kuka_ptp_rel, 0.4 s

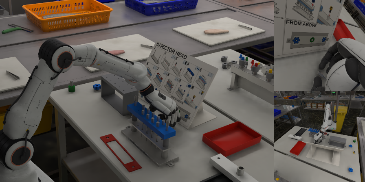R joints 1 27 93 -57 52 68, 727 -106 850, 0 0 -100, 58 -82 0, 11, tips 25 44 155, 25 90 157, 9 62 105, -14 57 94, -30 56 84. Torso joints 401. Base. Camera -425 -1088 1811, 62 63 -46, 72 -69 4

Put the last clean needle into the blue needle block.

GRIP(0.4)
SET_thumb({thumb_x 0.1, thumb_y 3.7, thumb_z 0.1})
SET_index({index_x 0.3, index_y -7.7, index_z 0.3})
